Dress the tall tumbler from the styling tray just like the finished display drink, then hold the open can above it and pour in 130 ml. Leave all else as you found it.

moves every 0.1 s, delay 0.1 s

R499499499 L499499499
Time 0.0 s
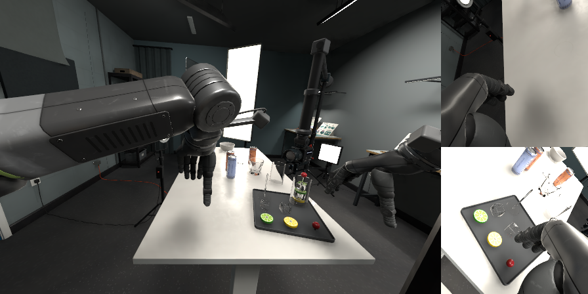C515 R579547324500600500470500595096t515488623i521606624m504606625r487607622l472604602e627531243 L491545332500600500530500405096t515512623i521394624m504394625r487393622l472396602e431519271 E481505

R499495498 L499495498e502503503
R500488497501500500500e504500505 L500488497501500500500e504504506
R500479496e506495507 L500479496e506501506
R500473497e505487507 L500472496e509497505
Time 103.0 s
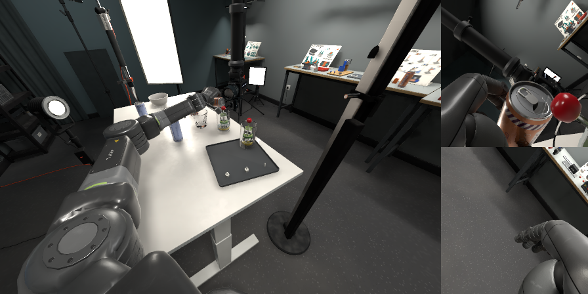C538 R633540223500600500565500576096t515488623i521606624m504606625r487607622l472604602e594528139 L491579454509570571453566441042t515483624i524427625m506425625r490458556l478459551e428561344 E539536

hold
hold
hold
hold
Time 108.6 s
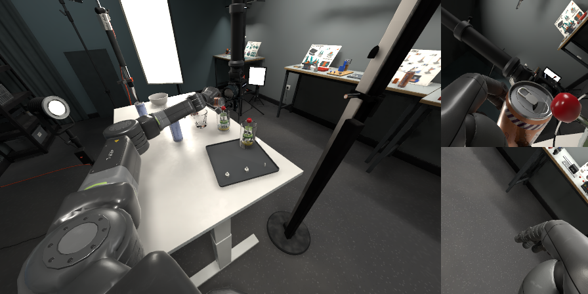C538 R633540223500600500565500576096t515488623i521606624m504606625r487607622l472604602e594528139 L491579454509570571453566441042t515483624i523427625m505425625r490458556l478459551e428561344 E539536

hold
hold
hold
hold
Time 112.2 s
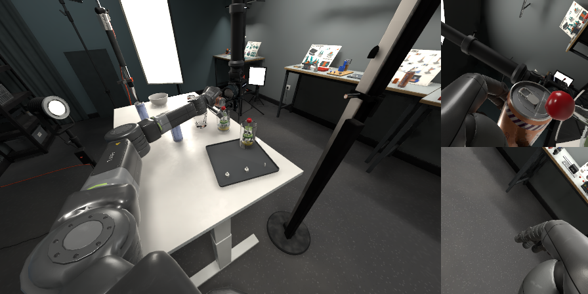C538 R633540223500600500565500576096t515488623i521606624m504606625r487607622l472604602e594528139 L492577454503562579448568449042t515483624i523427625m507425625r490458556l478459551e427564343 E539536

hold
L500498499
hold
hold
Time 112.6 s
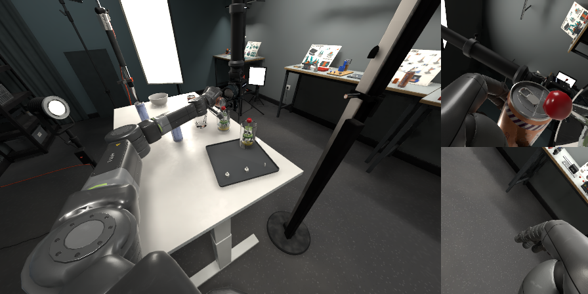C538 R633540223500600500565500576096t515488623i521606624m504606625r487607622l472604602e594528139 L492576454502560580447568450042t515483624i523427625m507425625r490458556l478459551e427565343 E539536

hold
hold
hold
hold
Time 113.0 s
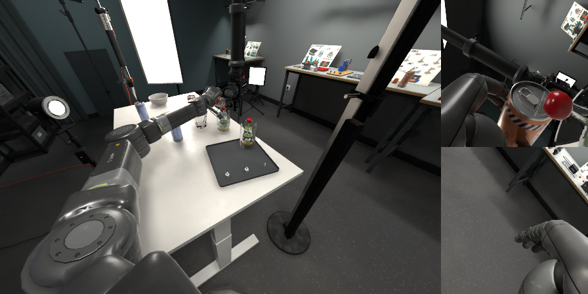C538 R633540223500600500565500576096t515488623i521606624m504606625r487607622l472604602e594528139 L492576454502560580447568450042t515483624i523427625m507425625r490458556l478459551e427565343 E539536

hold
hold
hold
hold
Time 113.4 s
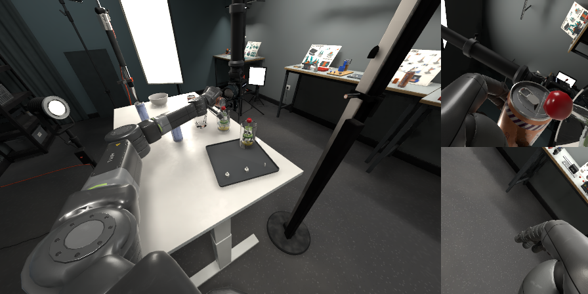C538 R633540223500600500565500576096t515488623i521606624m504606625r487607622l472604602e594528139 L492576454502560580447568450042t515483624i523427625m507425625r490458556l478459551e427565343 E539536

hold
hold
hold
hold
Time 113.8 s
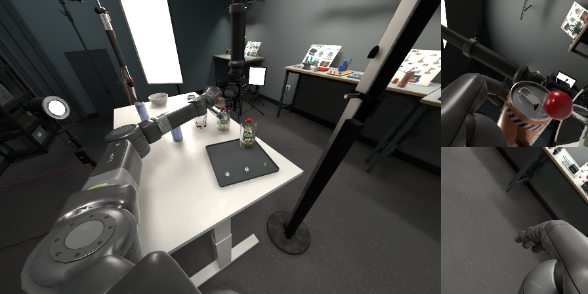C538 R633540223500600500565500576096t515488623i521606624m504606625r487607622l472604602e594528139 L492576454502560580447568450042t515483624i523427625m507425625r490458556l478459551e427565343 E539536

hold
hold
hold
hold
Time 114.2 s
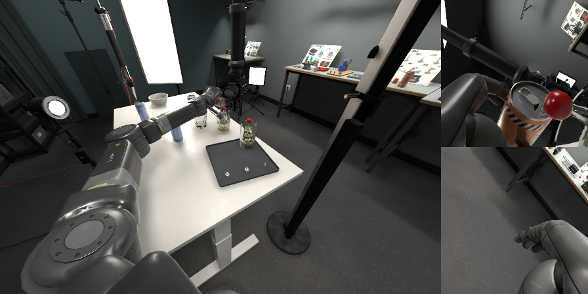C538 R633540223500600500565500576096t515488623i521606624m504606625r487607622l472604602e594528139 L492576454502560580447568450042t515483624i523427625m507425625r490458556l478459551e427565343 E539536

hold
hold
hold
hold
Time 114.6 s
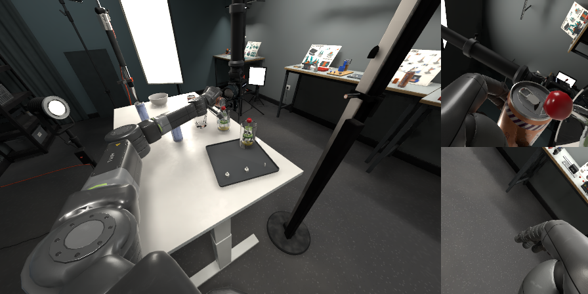C538 R633540223500600500565500576096t515488623i521606624m504606625r487607622l472604602e594528139 L492576454502560580447568450042t515483624i523427625m507425625r490458556l478459551e427565343 E539536

hold
hold
hold
hold
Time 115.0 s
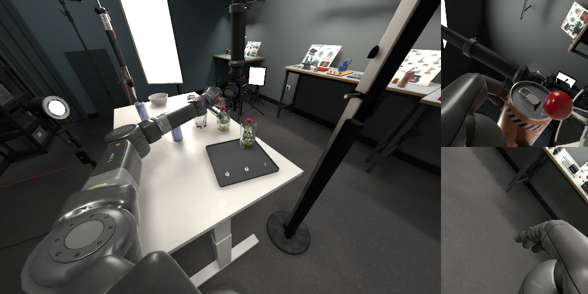C538 R633540223500600500565500576096t515488623i521606624m504606625r487607622l472604602e594528139 L492576454502560580447568450042t515483624i523427625m507425625r490458556l478459551e427565343 E539536

hold
hold
hold
hold
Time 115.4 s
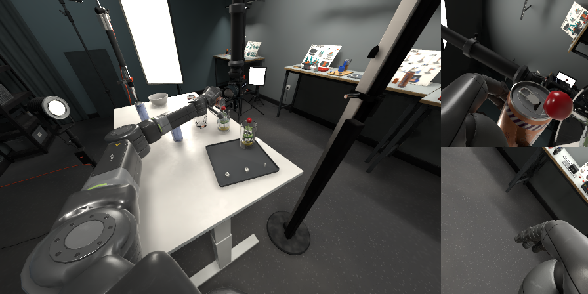C538 R633540223500600500565500576096t515488623i521606624m504606625r487607622l472604602e594528139 L492576454502560580447568450042t515483624i523427625m507425625r490458556l478459551e427565343 E539536

hold
Lt503474494i499512497m499514496
hold
hold
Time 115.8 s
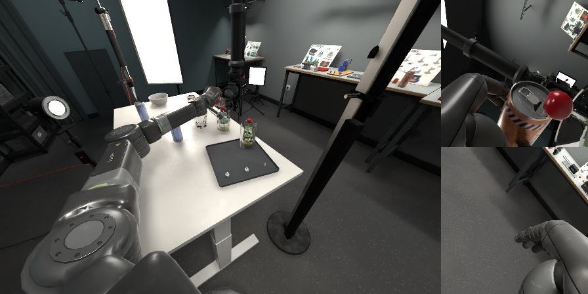C538 R633540223500600500565500576096t515488623i521606624m504606625r487607622l472604602e594528139 L492576454502560580447568450042t516483624i524427625m506425625r490458556l478459551e427565343 E539536

hold
hold
hold
hold
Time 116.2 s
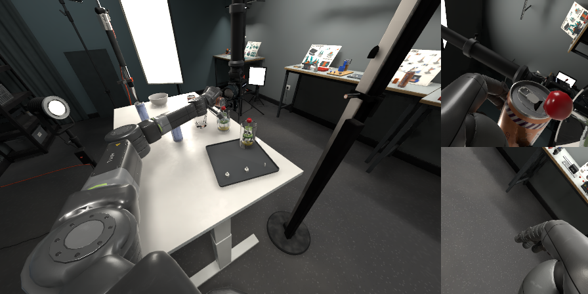C538 R633540223500600500565500576096t515488623i521606624m504606625r487607622l472604602e594528139 L492576454502560580447568450042t516483624i524427625m506425625r490458556l478459551e427565343 E539536

hold
Lt501474494m499513496
hold
hold
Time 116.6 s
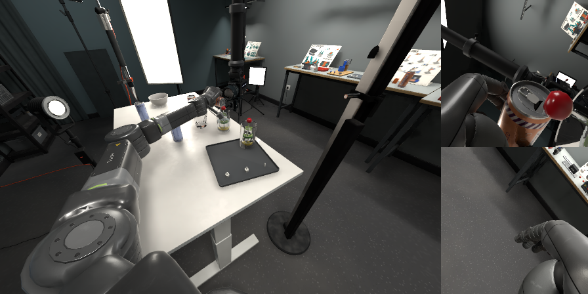C538 R633540223500600500565500576096t515488623i521606624m504606625r487607622l472604602e594528139 L492576454502560580447568450042t516483624i524427625m506425625r490458556l478459551e427565343 E539536

hold
hold
hold
Lt500474494
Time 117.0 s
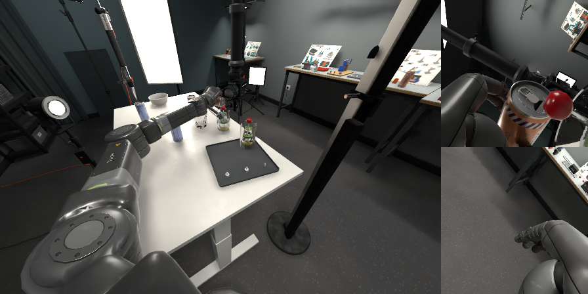C538 R633540223500600500565500576096t515488623i521606624m504606625r487607622l472604602e594528139 L492576454502560580447568450042t516483624i524427625m505425625r490458556l478459551e427565343 E539536

hold
hold
hold
hold
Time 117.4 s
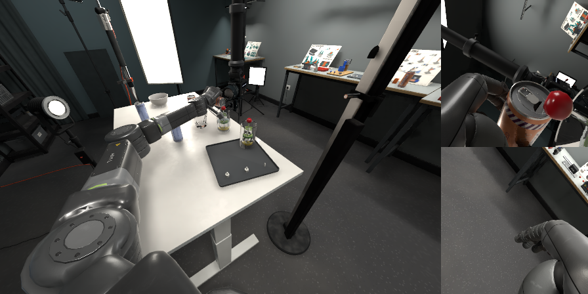C538 R633540223500600500565500576096t515488623i521606624m504606625r487607622l472604602e594528139 L492576454502560580447568450042t515483624i524427625m505425625r490458556l478459551e427565343 E539536

hold
hold
hold
hold
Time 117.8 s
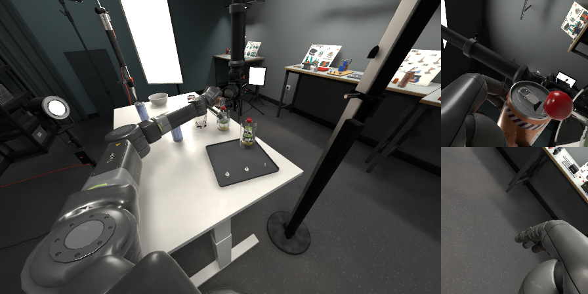C538 R633540223500600500565500576096t515488623i521606624m504606625r487607622l472604602e594528139 L492576454502560580447568450042t515483624i524427625m505425625r490458556l478459551e427565343 E539536

hold
hold
hold
hold
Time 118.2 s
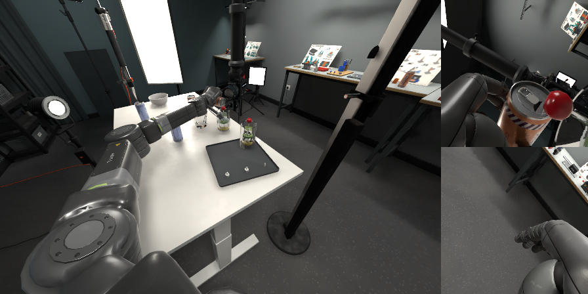C538 R633540223500600500565500576096t515488623i521606624m504606625r487607622l472604602e594528139 L492576454502560580447568450042t515483624i524427625m505425625r490458556l478459551e427565343 E539536

hold
hold
hold
hold
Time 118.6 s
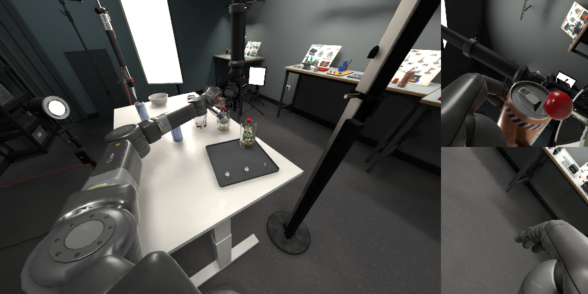C538 R633540223500600500565500576096t515488623i521606624m504606625r487607622l472604602e594528139 L492576454502560580447568450042t515483624i524427625m505425625r490458556l478459551e427565343 E539536

hold
hold
hold
hold
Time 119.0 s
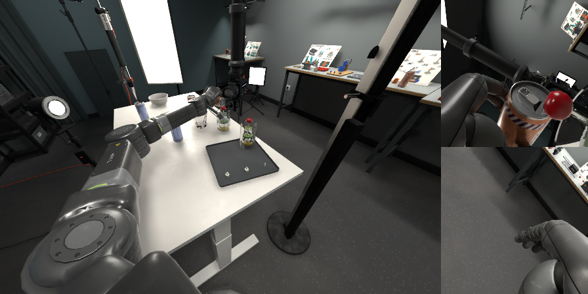C538 R633540223500600500565500576096t515488623i521606624m504606625r487607622l472604602e594528139 L492576454502560580447568450042t515483624i524427625m505425625r490458556l478459551e427565343 E539536

hold
Lt500474494m501513496
hold
hold
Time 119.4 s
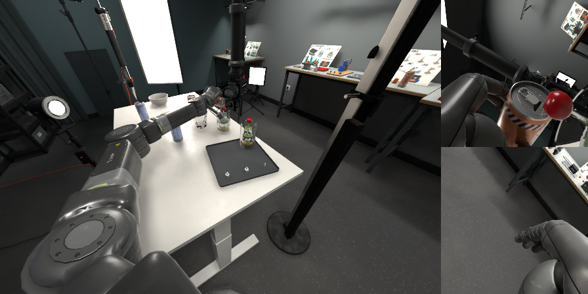C538 R633540223500600500565500576096t515488623i521606624m504606625r487607622l472604602e594528139 L492576454502560580447568450042t515483624i524427625m506425625r490458556l478459551e427565343 E539536

hold
L500499500501501501500
L500499499502501502500
L500498499502500503500
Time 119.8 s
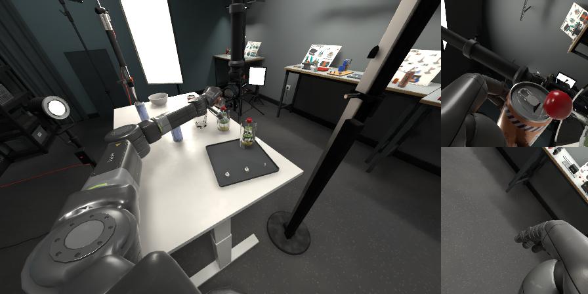C538 R633540223500600500565500576096t515488623i521606624m504606625r487607622l472604602e594528139 L492576454502559581446568451042t514483624i524428625m507425625r490458556l478459551e427565343 E539536

L500498499502500503500
hold
Lt503474495
hold
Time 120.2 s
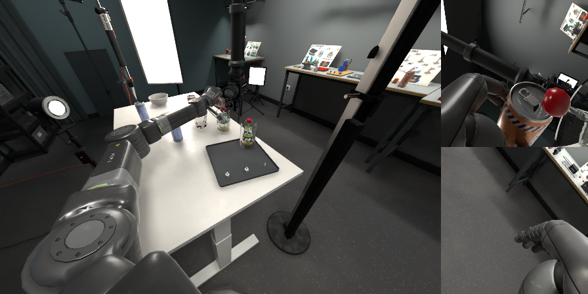C538 R633540223500600500565500576096t515488623i521606624m504606625r487607622l472604602e594528139 L492576454500558582444568453042t514483624i524428625m507425625r490458556l478459551e427565343 E539536

hold
hold
hold
hold
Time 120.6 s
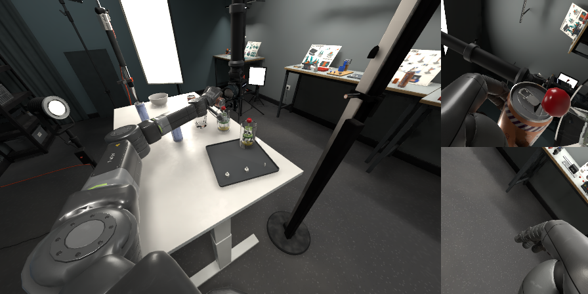C538 R633540223500600500565500576096t515488623i521606624m504606625r487607622l472604602e594528139 L492576454500558582444568453042t515484624i524428625m507425625r490458556l478459551e427565343 E539536

hold
hold
hold
hold
